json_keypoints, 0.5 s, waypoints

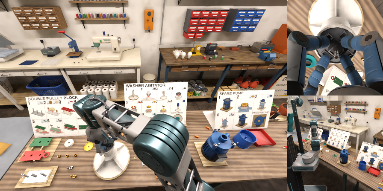R 59 558 219, 0 0 -100, -74 67 0, 37, tips 0 -28 157, 28 0 157, 0 28 157, -28 0 157. Base. Head 45 41. Camera 0 223 775, 53 53 -66, 70 -71 0
{"arm": {"points": [58.5, 558.0, 339.0, 79.8, 539.0, 219.0, 38.0, 577.2, 218.9], "thumb": [0.0, -27.8, 157.1], "index": [27.6, 0.0, 157.5], "middle": [0.0, 27.8, 157.4], "ring": [-27.7, 0.0, 157.5]}, "base": [0.0, 0.0, 0.000], "head": [0.781, 0.720]}

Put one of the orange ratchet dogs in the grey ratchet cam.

{"arm": {"points": [60.4, 558.4, 377.9, 81.6, 539.7, 257.9, 39.9, 577.8, 257.9], "thumb": [0.0, -28.0, 157.0], "index": [27.5, 0.0, 157.4], "middle": [0.0, 27.5, 157.7], "ring": [-28.3, 0.0, 157.7]}, "base": [0.1, 0.0, 0.000]}
